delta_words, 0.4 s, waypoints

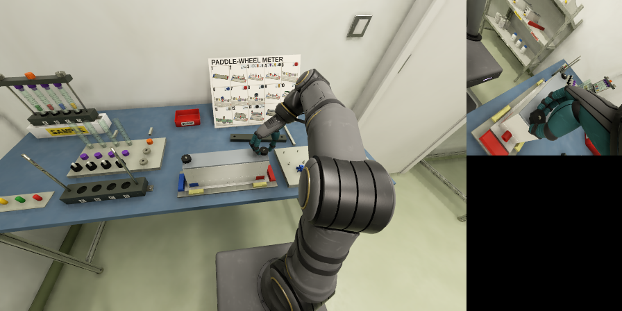R 97 389 388, 0 100 1, -97 0 -23, 26, tips 14 19 105, 20 58 105, 6 57 105. Base. Head -7 47. Camera 529, 0 73 68, 100 0 0

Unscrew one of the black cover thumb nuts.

R down 1 near 1 cw 55 open 11t499495499i500506500m500506500 B500500500
